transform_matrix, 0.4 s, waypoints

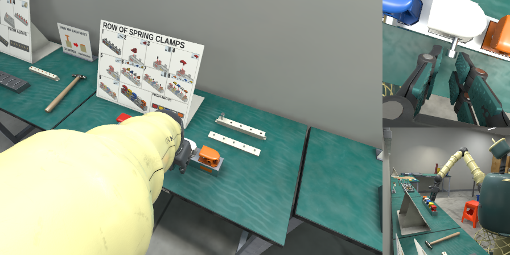R 607 -325 65, 25 8 -97, 29 -96 0, 22. Base. Camera 377 -571 637, 48 42 -77, 67 -74 1
matrix: 0.925 0.287 0.249 0.607 0.276 -0.958 0.077 -0.325 0.261 -0.003 -0.965 0.065; gripper: 0.022
base: 0.000 0.000 0.000

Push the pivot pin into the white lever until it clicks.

matrix: 0.944 0.223 0.242 0.602 0.216 -0.975 0.055 -0.327 0.248 0.001 -0.969 0.107; gripper: 0.033
